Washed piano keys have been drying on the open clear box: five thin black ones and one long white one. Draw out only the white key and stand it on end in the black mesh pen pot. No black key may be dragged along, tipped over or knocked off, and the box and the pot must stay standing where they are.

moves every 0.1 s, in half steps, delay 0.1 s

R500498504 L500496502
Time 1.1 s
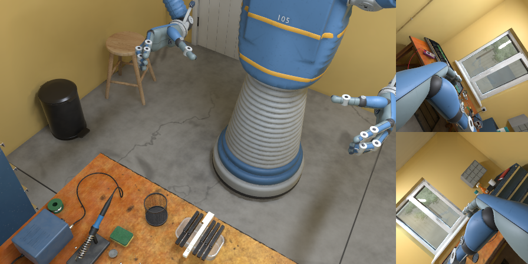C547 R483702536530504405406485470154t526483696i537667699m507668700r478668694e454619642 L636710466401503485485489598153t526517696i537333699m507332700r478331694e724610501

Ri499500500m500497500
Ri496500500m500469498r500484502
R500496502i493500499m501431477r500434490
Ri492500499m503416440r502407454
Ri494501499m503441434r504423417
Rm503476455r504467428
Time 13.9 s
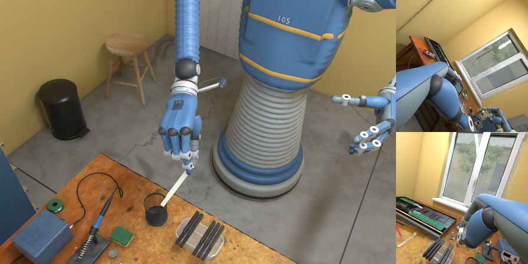C547 R504724425517583447462456419003t527554698i530595700m511572601r481569590e501620577 L637710466401503485485489598153t526517696i537333699m507332700r478331694e724610501

R433490523500528462500
R431492523498526464500
R433496521498526464500
R433500521498528464500
R435502519500528462500
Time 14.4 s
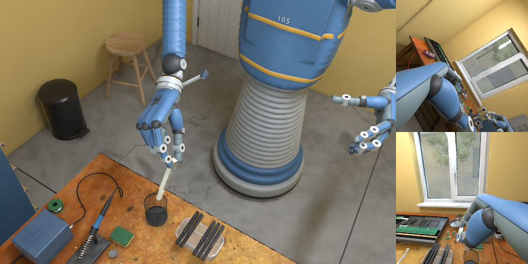C547 R490722429529576441435470430004t528554698i530595700m511572601r481569590e492621583 L637710466401503485485489598153t526517696i537333699m507332700r478331694e724610501

R439506517500526464500
R447508513500524466500
R459508512499520474500
R474506509499516482500
R486500505
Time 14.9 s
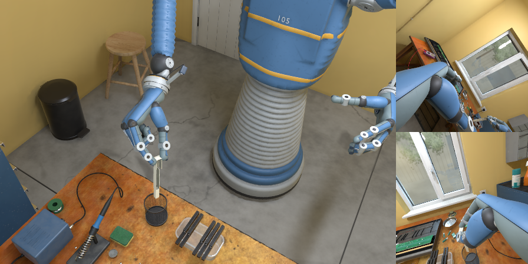C547 R478723431537566435418490444004t528554698i530595700m511572601r481569590e486625587 L636710466401503485485489598153t526517696i537333699m507332700r478331694e724610501

hold
hold
hold
hold
hold
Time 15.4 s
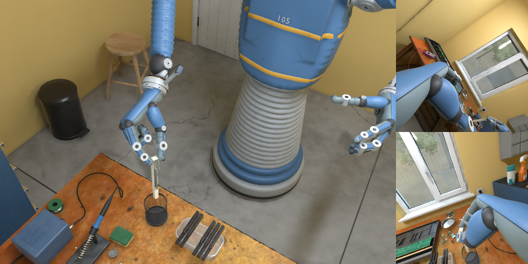C547 R476724432537565433415493447004t528554698i530595700m511572601r481569590e486625587 L637710466401503485485489598153t526517696i537333699m507332700r478331694e724610501

R498498502
hold
R498498502
hold
hold
R494508500498500496500
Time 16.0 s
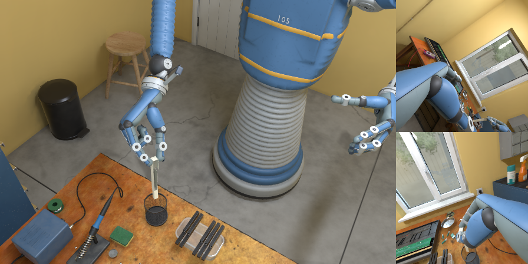C547 R476724431536565433415493447004t528554698i530595700m511572601r481569590e486625586 L637710466401503485485489598153t526517696i537333699m507332700r478331694e724610501

R488522495498500494500
R484556497498500492500
R482584503498498492500
R480602509496498490500
R477606511494500490500
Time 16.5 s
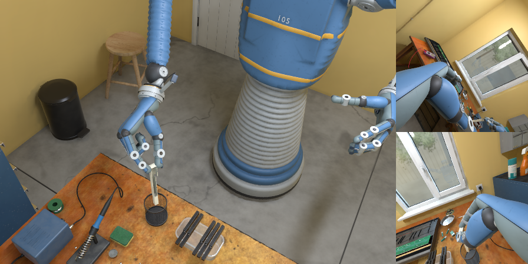C547 R474734430540563434416497446004t528554698i530595700m511572601r481569590e483634586 L637710466401503485485489598153t526517696i537333699m507332700r478331694e724610501

R481594513494500492500 L500496504
R489576512
R496548510
R500528508
hold
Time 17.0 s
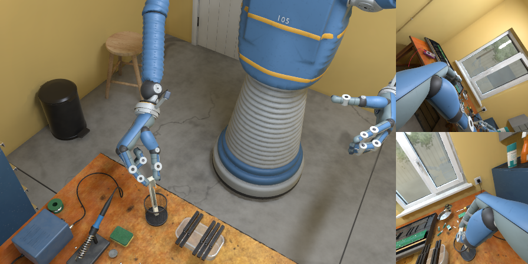C547 R472751431543560433416499445004t528554698i530595700m511572601r481569590e477656589 L636710466401503485485489598153t526517696i537333699m507332700r478331694e724610501

hold
hold
hold
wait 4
R502496502
hold
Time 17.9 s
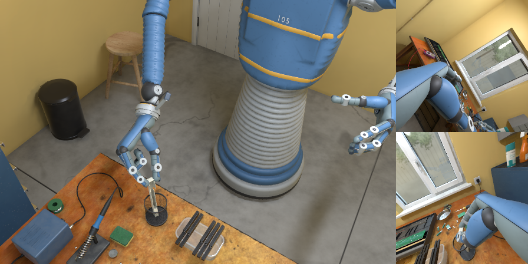C547 R472753431543560432416499446004t528554698i530595700m511572601r481569590e476658589 L637710466401503485485489598153t526517696i537333699m507332700r478331694e724610501

hold
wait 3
Rt502514496i502485495
Rt501500500i500499500
Rt500499500i500501500
Rt500498500i500503500
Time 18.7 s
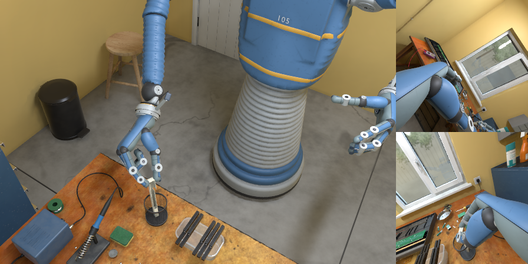C547 R472753431543560432416499446006t528552698i530596701m511572601r481569590e477658589 L637710466401503485485489598153t526517696i537333699m507332700r478331694e724610501

Rt500497500i500503500
Rt500493500i499508500m500500503r500498504
Rt499493500m500501507r500498508
Rm500500508r500498508
Rt499499500i499501499m500498512r500499509
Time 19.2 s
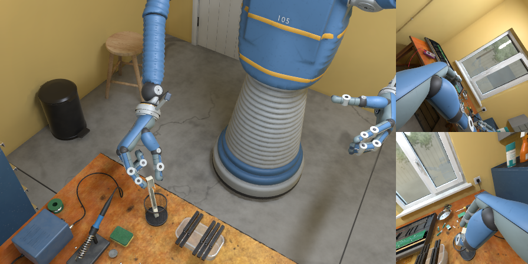C547 R472753431543560432416499446018t527545698i529605701m511572606r481567596e477658589 L637710466401503485485489598153t526517696i537333699m507332700r478331694e724610501

Rr501498508
R500488506t500494500i499507500m500498506r501498507
R500474508t500491500i499509500m499500504
R503448520i499507500
R508422538
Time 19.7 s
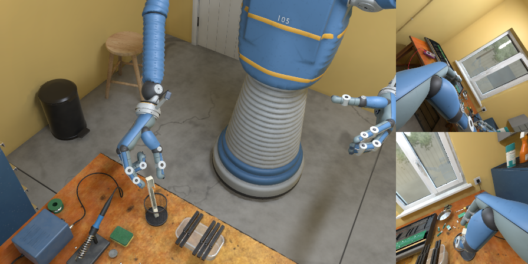C547 R472750432543560432416499446028t526538698i528612700m511570618r482564606e476657589 L637710466401503485485489598153t526517696i537333699m507332700r478331694e724610501

R519408563m500500501
R528410583
R537426600
R545444606
R543462596
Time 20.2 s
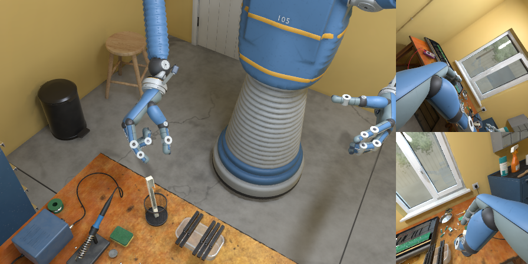C547 R477733447541560431415498448030t526536698i528614700m511570620r482564606e471634598 L637710466401502485485489598153t526517696i537333699m507332700r478331694e724610501

R534476574
R522488545
R511494523
hold
hold
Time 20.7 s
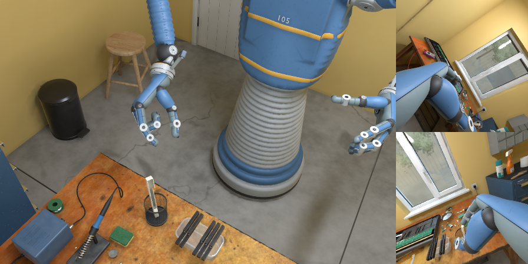C547 R483729459542560432415498447031t526535698i527614700m511570620r482564606e467625608 L637710466401503485485489598153t526517696i537333699m507332700r478331694e724610501

hold
hold
hold
hold
hold
